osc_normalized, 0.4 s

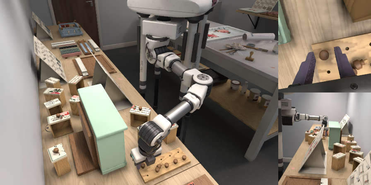R 764 186 37, -11 -17 -98, -82 57 -1, 36. Base. Camera 1205 406 718, -73 -40 -55, -48 88 0

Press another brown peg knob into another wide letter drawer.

[0.001, 0.002, -0.032, 0.000, 0.000, 0.000, 0.34, 0.000, 0.000, 0.000]
